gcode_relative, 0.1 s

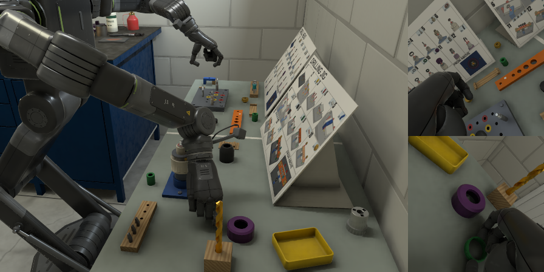R 522 -360 797, 0 0 -100, 31 -95 0, 19, tips 17 22 106, 17 70 107, 6 44 69, -10 40 62, -21 39 55. L 432 273 971, 0 -1 -100, -100 0 0, 33, tips 15 -14 108, 16 -80 109, 6 -44 74, -10 -41 66, -22 -40 60. Base. Camera 589 -980 1334, -12 88 -46, 99 13 -1

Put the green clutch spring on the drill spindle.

T1 G91 G1 X0.0 Y0.0 Z0.0 A0.0 B0.0 C0.0 S4.6
T1 M100 (middle) 0.0 0.0 -1.1
T1 M100 (little) 0.2 0.1 -1.4
T2 G91 G1 X0.0 Y0.0 Z0.0 A0.0 B0.0 C0.0 S32.8
